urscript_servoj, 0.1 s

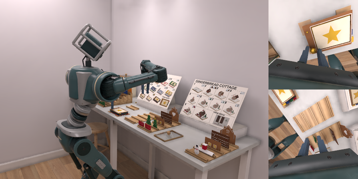R joints 106 30 -90 98 -76 96 -3, 443 -95 231, 0 0 -100, 95 -31 0, 28. L joints 87 62 -102 121 -98 78 27, 373 249 44, 0 -1 -100, -54 -84 1, 29. Torso joints 352. Base. Camera -619 -1310 574, 61 77 -20, 79 -61 3
servoj([1.8441, 0.5216, -1.5661, 1.7141, -1.3184, 1.6777, -0.0504]) # right
rq_move(190) # right
servoj([1.5152, 1.0903, -1.7716, 2.1186, -1.7186, 1.3679, 0.4772]) # left
rq_move(189) # left
set_torso([0.352])
set_base([0.000, 0.000, 0.0000])

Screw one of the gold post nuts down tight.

rq_move(196) # left
set_base([0.000, 0.000, -0.0005])
